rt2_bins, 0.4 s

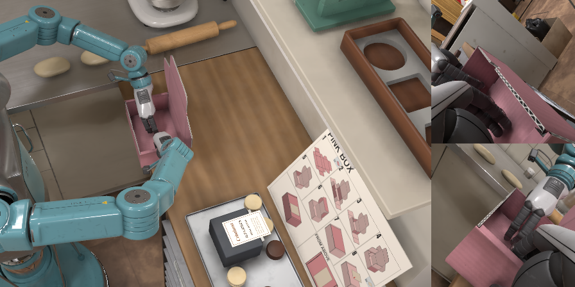R 494 6 942, 1 6 -100, 8 99 6, 4, tips 16 39 122, 21 58 124, 4 59 123. L 501 147 929, 17 -3 -98, 11 99 -1, 36, tips 15 -21 124, 21 -72 126, 4 -72 125. Base. Camera 242 -851 2353, 25 50 -83, 93 -37 6

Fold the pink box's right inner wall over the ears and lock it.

0 128 128 128 126 127 128 255 126 120 134 128 133 131 128 129 129 128 128 128 128 128 128 154 128 128 128 128 128 128 128 128 128 128 128 128
